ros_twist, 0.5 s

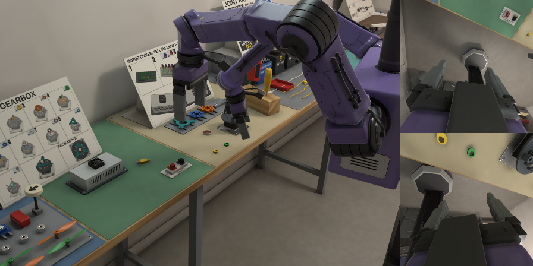R 504 -199 106, -24 -23 -94, 40 -91 12, 94. L 481 251 373, 0 0 -100, 0 -100 0, 94. Base. Camera -53 1201 895, 41 -78 -48, -88 -48 2

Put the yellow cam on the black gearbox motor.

right_twist: {linear: {x: 0.123, y: 0.064, z: -0.056}, angular: {x: 0.25, y: -0.36, z: -0.56}}
right_gripper: {position: 0.094}
left_twist: {linear: {x: 0.000, y: 0.000, z: 0.000}, angular: {x: 0.00, y: 0.00, z: 0.00}}
left_gripper: {position: 0.094}
cmd_vel: {linear: {x: 0.000, y: 0.000}, angular: {z: 0.000}}
